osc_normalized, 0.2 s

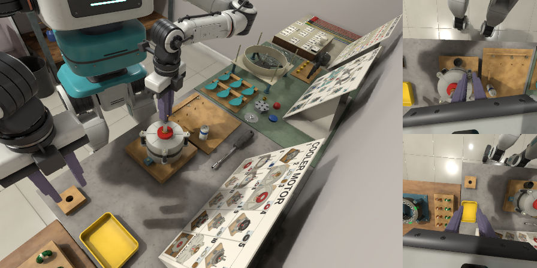R 521 -287 200, 0 0 -100, -13 99 0, 39. L 388 32 124, 0 -1 -100, -37 93 -1, 16. Base. Camera 815 -254 654, -43 48 -76, 62 77 13

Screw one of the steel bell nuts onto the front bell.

[0.000, 0.000, 0.000, 0.000, 0.000, 0.000, 0.38, 0.000, 0.000, 0.000, 0.002, 0.000, 0.648, 1.00, 0.000, 0.000, 0.000]
